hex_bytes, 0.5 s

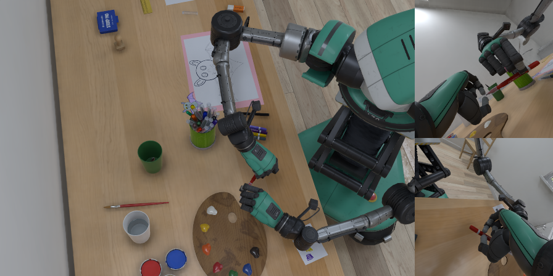R 158 1424 656, -1 100 0, 84 0 -55, 0, tips 16 35 107, 19 55 108, 6 45 63, -10 43 56, -22 42 51. L 93 1415 575, -72 50 48, 40 86 -30, 1, tips 19 -35 107, 19 -55 108, 6 -45 62, -10 -43 56, -22 -41 51. Camera 1496, 0 88 47, 100 0 0

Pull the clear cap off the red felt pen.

800800800800800800FFF7F678F8577EC8598508008008008008008008008008007AE8047FE800800800FFF7F286684D7EE7AC845800800800800800800800800800
